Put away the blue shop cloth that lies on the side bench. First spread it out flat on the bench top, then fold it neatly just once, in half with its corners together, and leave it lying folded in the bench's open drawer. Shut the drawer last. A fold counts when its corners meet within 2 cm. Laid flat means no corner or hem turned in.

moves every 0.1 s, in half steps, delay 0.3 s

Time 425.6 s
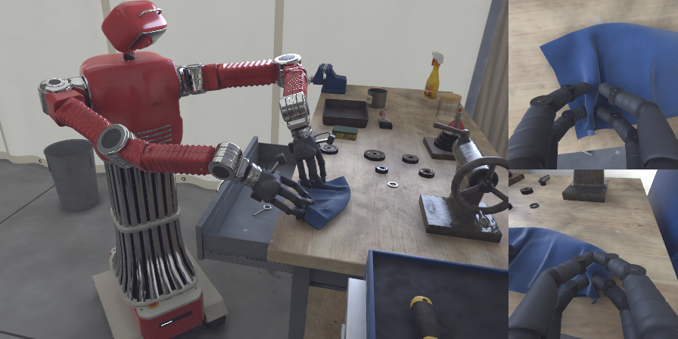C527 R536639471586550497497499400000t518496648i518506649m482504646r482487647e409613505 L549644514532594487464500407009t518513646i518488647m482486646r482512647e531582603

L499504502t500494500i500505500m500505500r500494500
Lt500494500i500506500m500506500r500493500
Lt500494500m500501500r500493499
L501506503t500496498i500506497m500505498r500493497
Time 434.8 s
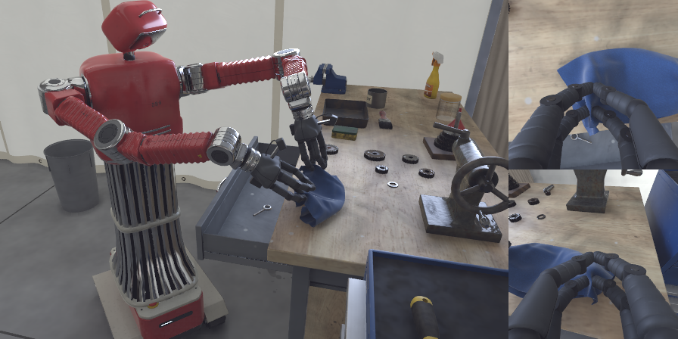C527 R535628471587550498498500400000t518496648i518506649m482504646r482487647e409609503 L549630513532594487464500407000t518505647i518495648m482490647r482505648e530577603

R490414518e489462482 L489414520500504500500
R481424525501500504500 L479424527
R466448540501500517500 L462450538e499476529
R457470549501500530500 L450474551
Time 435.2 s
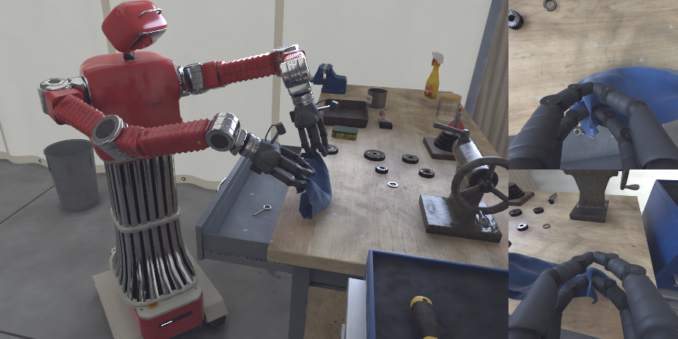C527 R535616473587549498498500400000t518496648i518506649m482504646r482487647e408604501 L548618515532594486462500407000t518505647i518495648m482490647r482505648e529572604

R446488556500500538500 L441490559
R446496556500500538500 L439496558
R450504551500500538500 L441504552
R456514547503500537500 L447514548
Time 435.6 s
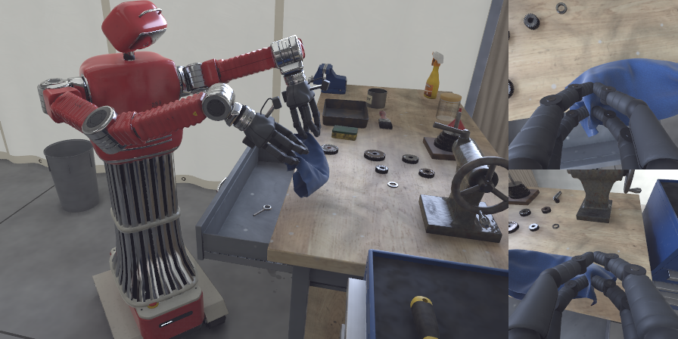C527 R529606480581558498498500400000t518496648i518506649m482504646r482487647e405597498 L541607522532594486461500408000t518505647i518495648m482490647r482505648e529568611

R469536536501500530500 L461536536500500500500
R479560525501500521500 L475558526501500498500e506516521
R490576511501500515500e502526501 L487572513501500498500
R495574503501498511500 L492572504499500497500
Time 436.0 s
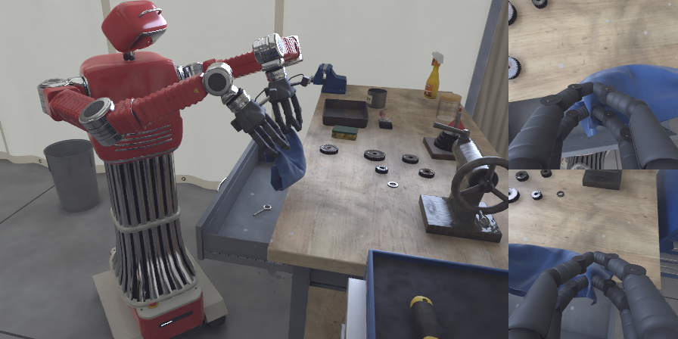C527 R518607491563577498497499400000t518496648i518506649m482504646r482487647e404592497 L529609533533593486461500408000t518505647i518495648m482490647r482505648e531569620

R497560501501498509500 L496562501
R499548502500500506500 L497546501
R499522502499500504500 L499522502
R499506504499500502500
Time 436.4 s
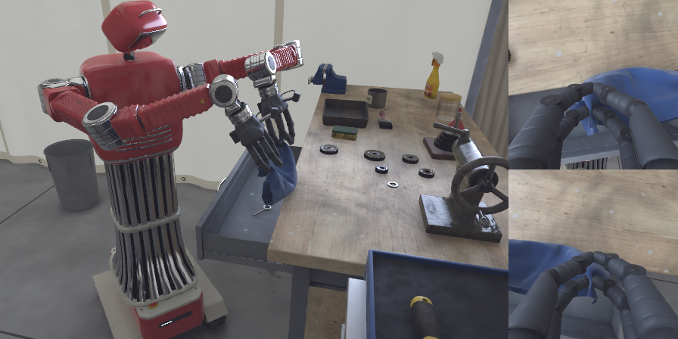C527 R515622494553585498498500400000t518496647i518506649m482504646r482487647e405596498 L526623536534593485461500408000t518505647i518495648m482490647r482505648e532573622

hold
R499496502
hold
hold
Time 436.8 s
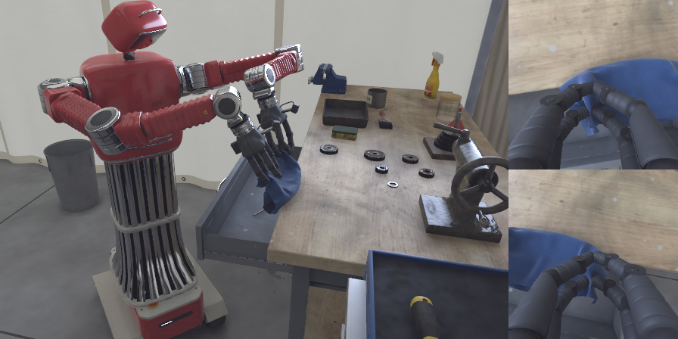C527 R515629494550586499498500400000t518496648i518506649m482504646r482487647e406599499 L526630536534593485461500408000t518505647i518495648m482490647r482505648e533576622

hold
R499494502
hold
hold
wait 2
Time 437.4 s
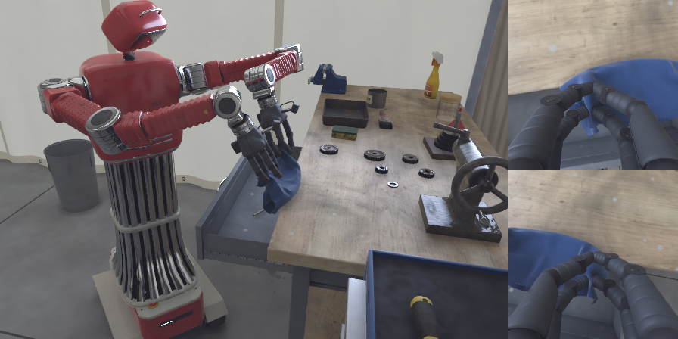C527 R515629494550587499498500400000t518496648i518506649m482504646r482487647e406599499 L526629536534593485461500408000t518505647i518495648m482490647r482505648e533576622

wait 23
R484494503501500503500 L484496505
R468496507500500506500 L468496509499500497500
R455502511501500511500 L454500512
R454516512501500511500 L451514514501502498500
R465538510501500509500 L463538511
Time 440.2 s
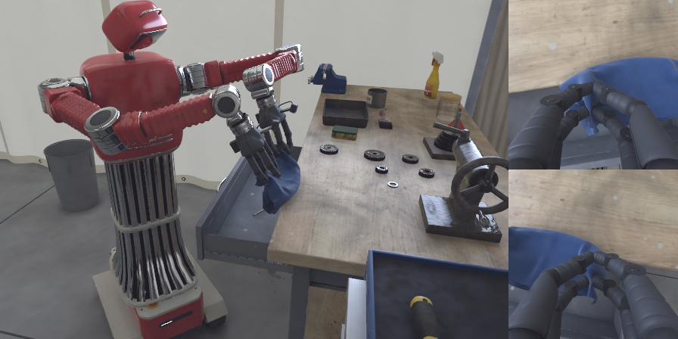C527 R513628494549587499498500400000t518496648i518506649m482504646r482487647e405599498 L524629537534593485461500408000t518505647i518495648m482490647r482505648e533576622

R479558506500500506500 L479556506501500498500
R489568503501500504500e489532494 L488566505499500497500
R492566504501500504500 L490566505497500497500
R492552504 L492554506
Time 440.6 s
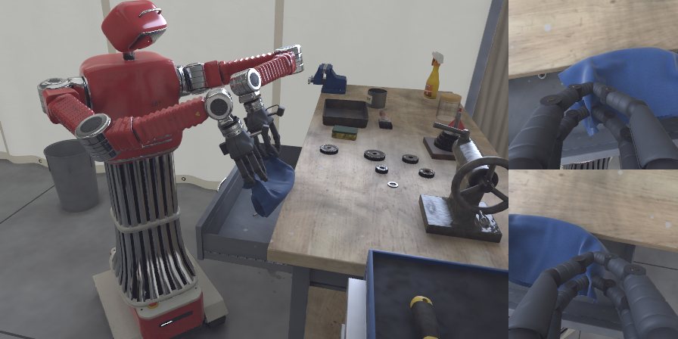C527 R505634496543590499498500400000t518496648i518506649m482504646r482487647e401603494 L515635539536592485460501408000t518505647i518495648m482490647r482505648e533576620

R495538503499500502500 L495538503
R497520501 L496518501
L497502501
hold
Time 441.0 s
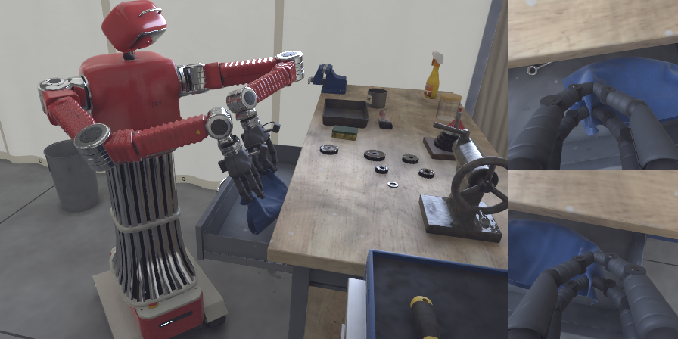C527 R503648496541591499498500400000t518496648i518506649m482504646r482487647e399609494 L514648539538591484460500408000t518505647i518495648m482490647r482505648e534582619

hold
hold
hold
hold
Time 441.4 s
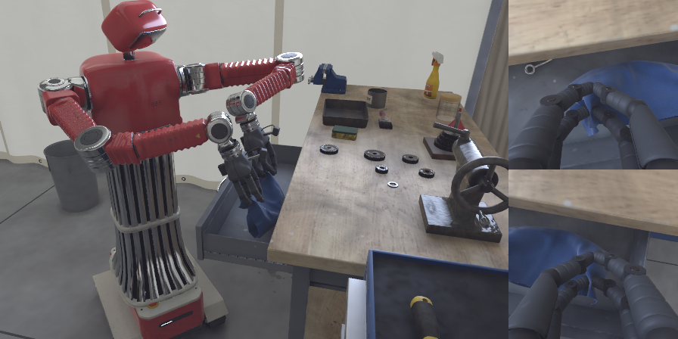C527 R503650496541591499498500400000t518496648i518506649m482504646r482487647e398611494 L514649539538591484460500408000t518505647i518495648m482490647r482505648e534583618

hold
hold
hold
hold
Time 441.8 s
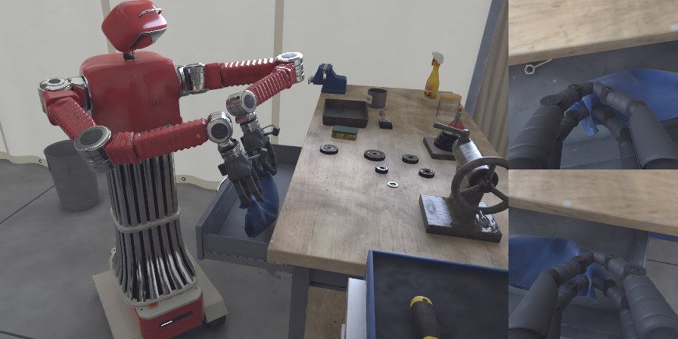C527 R503650496541591499498500400000t518496648i518506649m482504646r482487647e398611494 L514649539537591484460500408000t518505647i518495648m482490647r482505648e534583618

hold
hold
hold
hold
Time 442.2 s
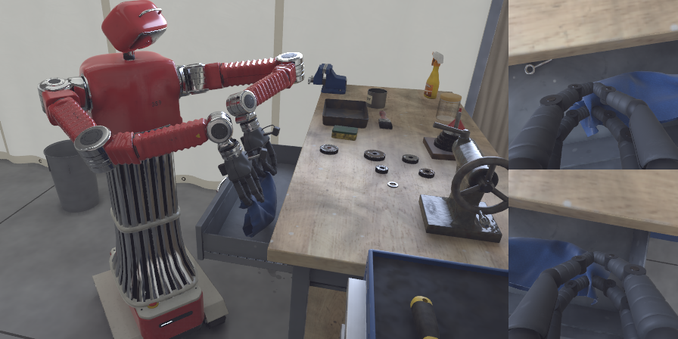C527 R503649496541591499498500400000t518496648i518506649m482504646r482487647e398611494 L514649539537591484460500408000t518505647i518495648m482490647r482505648e534583618

hold
hold
hold
hold
